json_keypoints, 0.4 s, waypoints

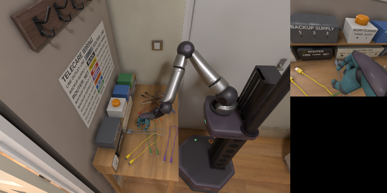R 550 131 926, 20 41 -89, 89 -45 -1, 15, tips 15 26 124, 15 68 126, 6 44 74, -10 40 66, -21 39 60. Base. Camera 394 685 1845, 14 -67 -73, -99 -13 -6
{"arm": {"points": [525.6, 82.2, 1033.5, 533.8, 138.8, 926.5, 565.2, 123.0, 926.3], "thumb": [15.1, 25.6, 124.0], "index": [15.5, 67.9, 125.6], "middle": [6.2, 43.6, 74.1], "ring": [-10.1, 40.0, 66.1], "little": [-21.4, 39.3, 59.7]}, "base": [0.0, 0.0, 0.000]}

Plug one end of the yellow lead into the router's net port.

{"arm": {"points": [570.0, 196.8, 940.3, 596.8, 264.0, 842.9, 625.4, 243.4, 843.0], "thumb": [14.9, 25.5, 124.0], "index": [15.3, 67.9, 125.2], "middle": [6.0, 43.5, 73.3], "little": [-21.0, 39.2, 58.9]}, "base": [0.0, 0.2, 0.000]}
